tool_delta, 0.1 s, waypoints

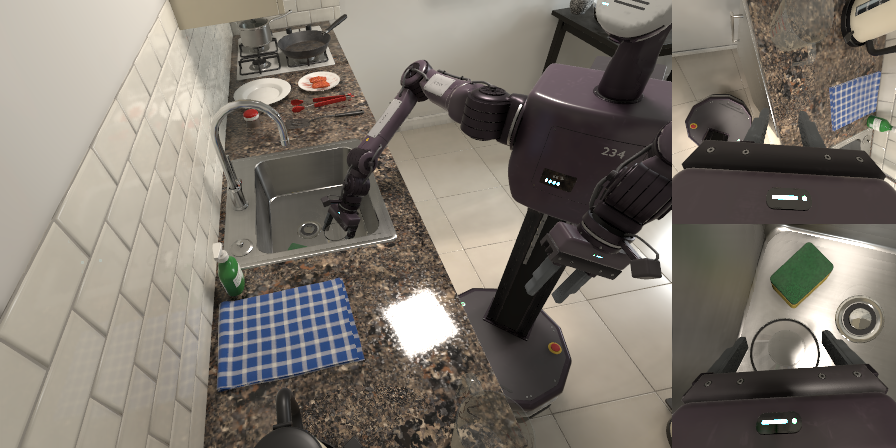R -91 929 825, -41 88 -23, -49 0 87, 108. L 307 569 358, -38 91 -14, -92 -37 12, 42. Camera 1733, -7 72 69, 100 9 0

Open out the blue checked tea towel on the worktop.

R502500489500500500500 L500500500500500499500
